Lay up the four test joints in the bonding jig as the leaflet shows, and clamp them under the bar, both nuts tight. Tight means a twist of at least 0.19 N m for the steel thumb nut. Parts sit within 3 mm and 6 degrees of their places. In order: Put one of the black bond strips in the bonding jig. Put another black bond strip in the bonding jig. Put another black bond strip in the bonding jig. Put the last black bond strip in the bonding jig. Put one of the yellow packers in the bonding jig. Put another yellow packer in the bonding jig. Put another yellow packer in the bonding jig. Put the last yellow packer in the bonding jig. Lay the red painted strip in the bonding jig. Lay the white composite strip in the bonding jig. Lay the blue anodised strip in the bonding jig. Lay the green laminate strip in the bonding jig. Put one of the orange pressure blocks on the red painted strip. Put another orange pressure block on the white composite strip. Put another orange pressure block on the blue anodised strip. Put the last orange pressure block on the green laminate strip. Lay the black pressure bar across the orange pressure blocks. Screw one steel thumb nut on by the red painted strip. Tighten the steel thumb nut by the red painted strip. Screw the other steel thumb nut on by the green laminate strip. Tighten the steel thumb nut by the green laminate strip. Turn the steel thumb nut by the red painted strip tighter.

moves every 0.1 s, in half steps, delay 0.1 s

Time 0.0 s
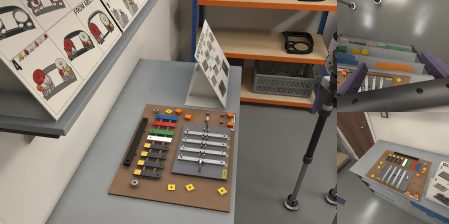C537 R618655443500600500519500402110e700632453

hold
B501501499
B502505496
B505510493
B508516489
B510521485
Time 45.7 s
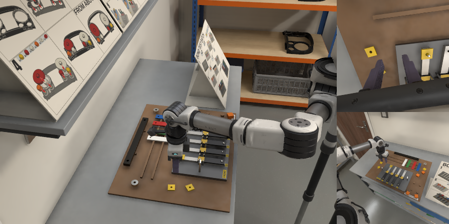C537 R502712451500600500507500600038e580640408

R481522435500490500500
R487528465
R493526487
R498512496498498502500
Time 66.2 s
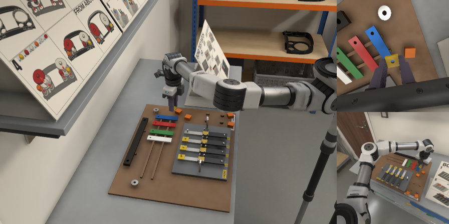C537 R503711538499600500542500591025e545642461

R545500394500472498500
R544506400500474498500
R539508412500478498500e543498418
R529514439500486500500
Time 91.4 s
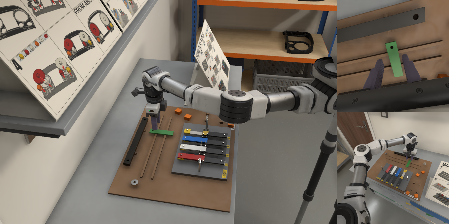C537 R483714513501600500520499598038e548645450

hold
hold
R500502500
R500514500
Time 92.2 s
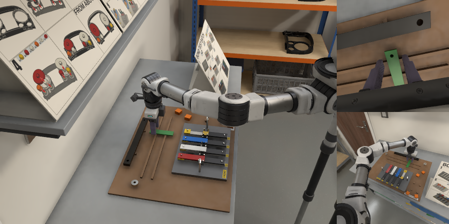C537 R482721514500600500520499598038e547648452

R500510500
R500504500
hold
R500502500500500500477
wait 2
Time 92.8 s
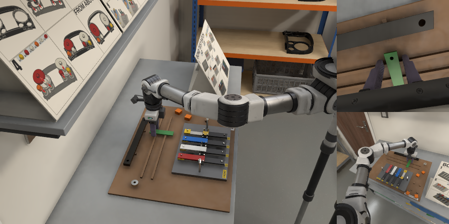C537 R482723514500600500520500598038e546650452

hold
hold
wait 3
R502486502
R506470501
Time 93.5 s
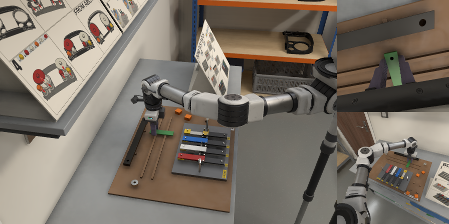C537 R482723514500600500520500598024e546650452

R520452496500500498500
R540448493498500496500
R565456491498500494500
R585474489500500494500
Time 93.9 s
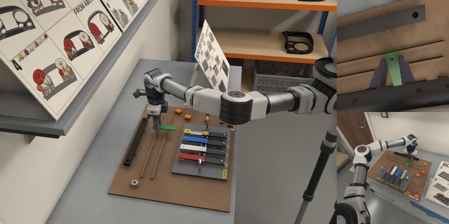C537 R486714513501600500520500598024e548644449

R595488484500500494500
R597496480500498494500
R591504482500498494500
R577510486500500494500
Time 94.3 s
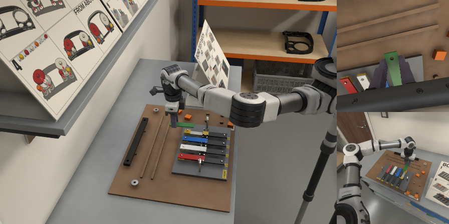C537 R505710510504600499519500598024e554639437

R553516492
R530520498
R512514501
hold
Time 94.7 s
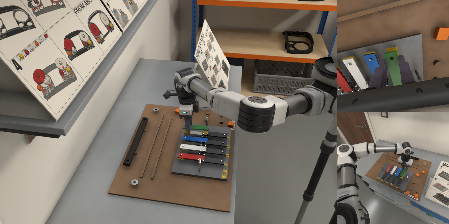C537 R518713508507600499519500598024e558639432

R500500500
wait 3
R498502500
R498506500
R498510500500502500500
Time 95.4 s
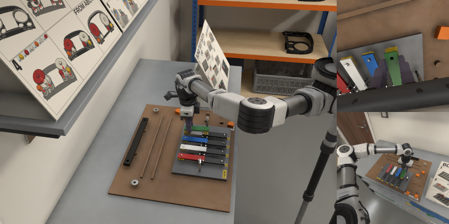C537 R518714508507600499519500598024e558639432

R500512500
R500512500
R500514500500500504500
R500518500501500510500
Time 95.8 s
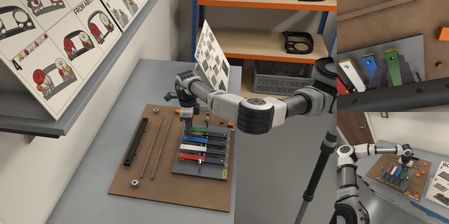C537 R518715508506600499520500598024e558640432

R500520500501500512500
hold
hold
hold
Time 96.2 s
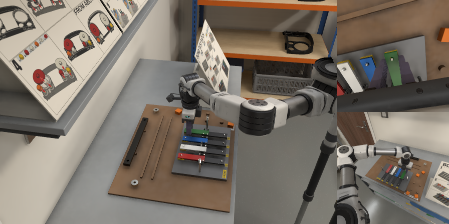C537 R518718508500600500520500598024e559640430

R500500500
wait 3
R500500500500500500515
R500500500500500500514
hold
hold
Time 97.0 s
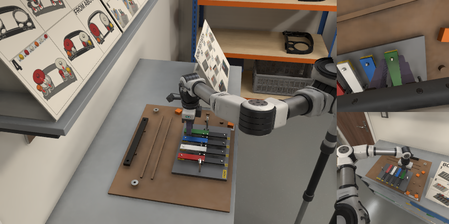C537 R518718508500600500520500598026e559640430

hold
hold
R500496500
R500484500
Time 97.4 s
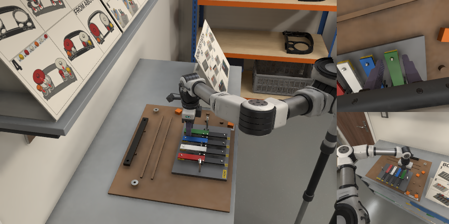C537 R518718508500600500520500598038e559640430

R499474506
R496476522500502500500
R488482549500510500500
R479486580500522500500
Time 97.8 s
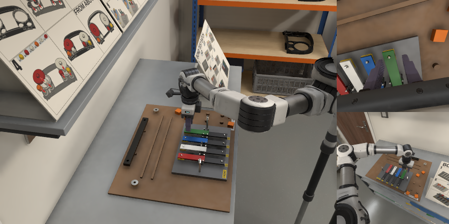C537 R517713512500600500522500598038e558638432

R474490598500532500500
R474496602500536500500
R474502600500536500500
R474504596500532500500
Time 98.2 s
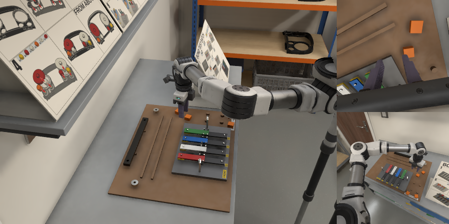C537 R512711532500600500544500590038e549639448

R477508586502526502500
R485516559502516502500
R491518531
R495510512
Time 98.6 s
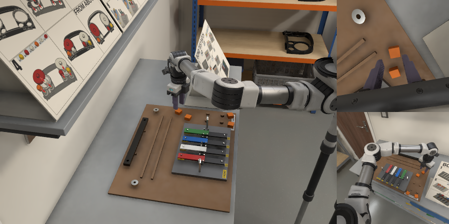C537 R507714548500600500558500582038e544643465

hold
hold
R502516500500502500500
R504532502500504500500
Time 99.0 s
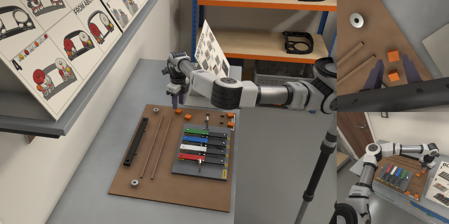C537 R507715548500600500558500582038e543644466

R504536502
R504526500
R502516500
R500510502
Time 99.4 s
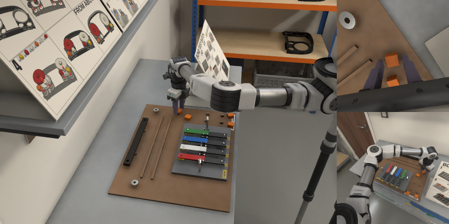C537 R508721549500600500559500581038e543647467

R498506502
hold
hold
R500500500500500500477
hold
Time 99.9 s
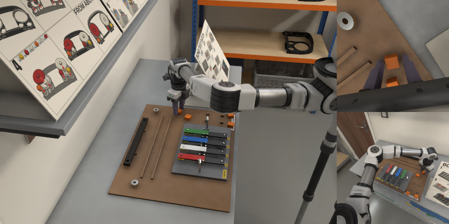C537 R508722549500600500559500581038e543648467

hold
hold
hold
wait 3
R502480496
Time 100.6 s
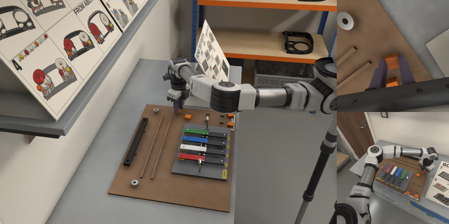C537 R508722549500600500559500581024e543648467

R503462488500502500500
R509450461500510500500
R516450432500518500500
R520460406500532500500
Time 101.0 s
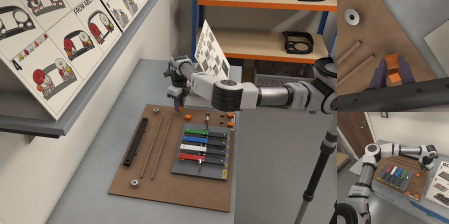C537 R509716545500600500561500579024e544644463

R523474394500544498500
R523484390500550498500
R525488390500552498500
R527492389498554498500
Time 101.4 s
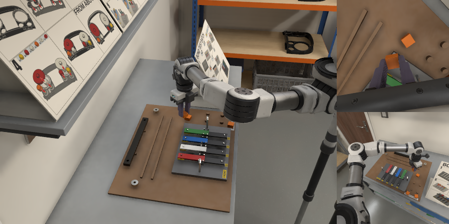C537 R513709524499600501582500558024e552639442

R529496391498554500500
R529502391500552500500
R527506389500552498500e571518414
R523504388500552498500e576514421
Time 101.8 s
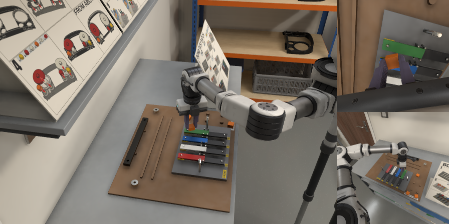C537 R520708501499600500598501522024e565639422

R521504386498550500500e578512429
R521506392498540500500e577508439
R520510408500528498500
R513514439500514498500
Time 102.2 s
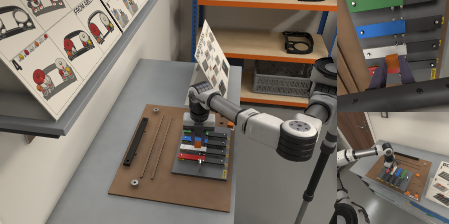C537 R525709477499600500599501487024e582642407

R507516467
R503512488498502500500
hold
hold
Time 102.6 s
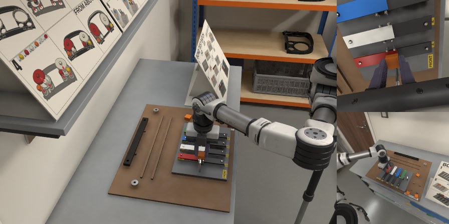C537 R527712468500600500598500480024e589643403

hold
R500500502
R500502506
R500504506
R502508504
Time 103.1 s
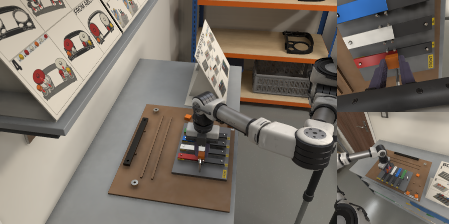C537 R527712468500600500598500480024e588643403

R502510502
R502510500
R502514502
R502516502
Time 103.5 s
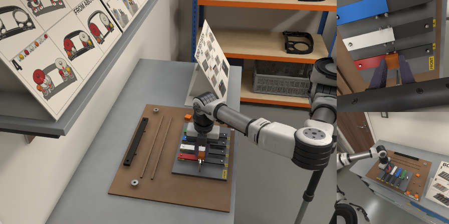C537 R527713469499600500598501480024e588644403

hold
R500504502502498500500
hold
hold
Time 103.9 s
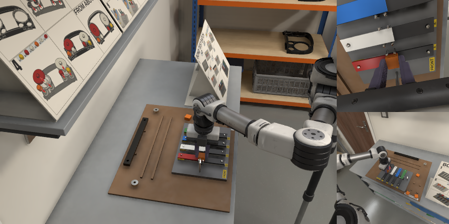C537 R527715469500600499598500481024e588644403

R500500500500500500500
hold
hold
hold
R500500500500500500514
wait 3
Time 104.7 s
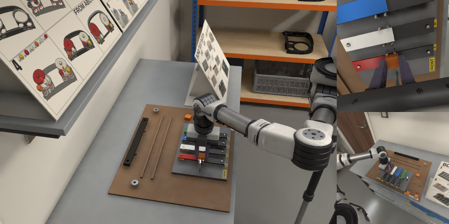C537 R527714469499600499598500481024e588644403

hold
hold
hold
R498492502
R498480502502500498500
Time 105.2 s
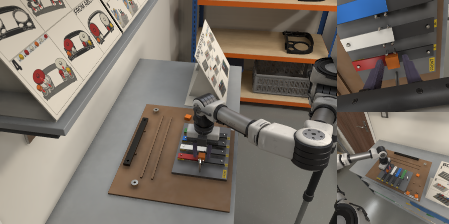C537 R527714469499600499598500481038e588644403

R507474511
R516476527
R532482550500504500500
R548490568500506500500
